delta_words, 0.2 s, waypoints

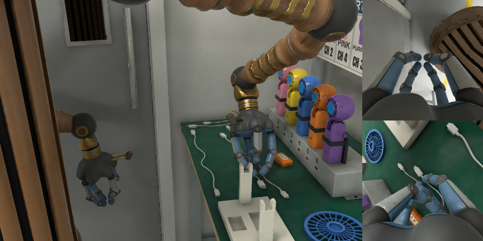R 203 559 962, 7 81 -58, -10 59 80, 0, tips 0 35 115, 12 0 179, 0 -7 140, -12 0 179. L -275 716 1074, 13 99 9, 82 -6 -57, 16, tips 0 18 179, 18 0 178, 0 -18 179, -17 0 178. Base. Camera 1386, -1 38 93, 100 4 0

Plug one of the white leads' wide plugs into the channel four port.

R down 8 near 7 tipaway 0t500499505i500500500m500494491r500500501 L right 0 close 1t500500500i500500500m500500500r500500500 B500500500
